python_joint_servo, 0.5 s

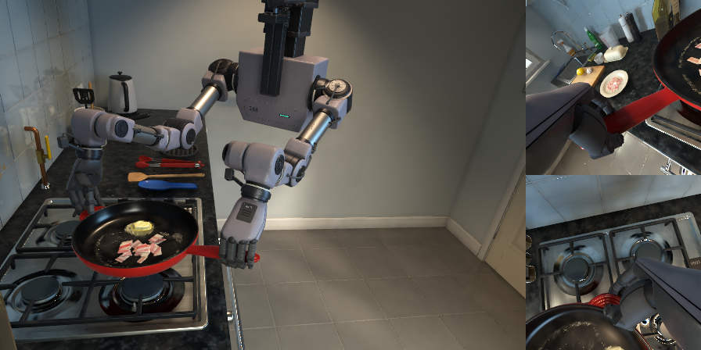R joints 61 -3 55 3 -99 106, 732 -203 161, 34 66 -67, 2 -72 -70, 5, tips 16 35 123, 21 57 126, 5 54 126, -11 53 122, -28 49 109. L joints 56 -8 65 -9 -86 5, 718 206 176, -4 1 -100, -100 -3 4, 12, tips 14 -30 123, 22 -61 124, 5 -53 124, -11 -54 121, -31 -62 109. Torso joints 656. Base. Camera 1303 483 695, -84 -33 -43, -41 91 10
right.servo_j([1.057, -0.058, 0.953, 0.054, -1.720, 1.844])
right.gripper.move(0.005)
right.move_thumb(0.016, 0.035, 0.123)
right.move_index(0.021, 0.057, 0.126)
right.move_middle(0.005, 0.054, 0.126)
right.move_ring(-0.011, 0.053, 0.122)
right.move_little(-0.028, 0.049, 0.109)
left.servo_j([0.977, -0.140, 1.128, -0.157, -1.502, 0.083])
left.gripper.move(0.012)
left.move_thumb(0.014, -0.030, 0.123)
left.move_index(0.022, -0.061, 0.124)
left.move_middle(0.005, -0.053, 0.124)
left.move_ring(-0.011, -0.054, 0.121)
left.move_little(-0.031, -0.062, 0.109)
torso.move(0.656)
base.move(0.000, 0.000, 0.000)

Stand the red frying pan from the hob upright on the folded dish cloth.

right.servo_j([1.068, -0.062, 0.940, 0.034, -1.718, 1.842])
right.gripper.move(0.000)
right.move_thumb(0.019, 0.069, 0.106)
right.move_index(0.019, 0.033, 0.114)
right.move_middle(0.005, 0.038, 0.117)
right.move_ring(-0.011, 0.046, 0.119)
left.servo_j([0.986, -0.141, 1.122, -0.159, -1.499, 0.085])
left.gripper.move(0.000)
left.move_thumb(0.019, -0.065, 0.107)
left.move_index(0.020, -0.041, 0.116)
left.move_middle(0.005, -0.045, 0.121)
left.move_ring(-0.011, -0.050, 0.119)
left.move_little(-0.032, -0.059, 0.108)
torso.move(0.657)
base.move(-0.035, -0.002, -0.122)
